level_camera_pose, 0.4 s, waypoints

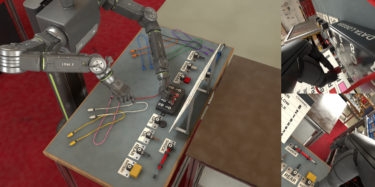R -100 1004 779, 0 100 0, 89 0 -46, 61, tips 13 -11 103, 13 89 104, 5 37 63, -9 34 56, -18 32 50. L 127 1313 1009, 68 45 -58, 65 0 76, 1, tips 13 -29 104, 13 -49 106, 5 -36 57, -8 -35 50, -18 -34 46. Base. Camera 1381, -2 78 63, 100 3 0
R475751445500600500589500454061t500500500i500500500m500500500r500500500l500500500 L532828502568545442565500576001t500500500i500500500m500500500r500500500l500500500 B500500500

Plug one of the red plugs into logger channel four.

Ri501500500m500499500 L532829503567546442566500575000t500493498i501507498r500500499l501500499
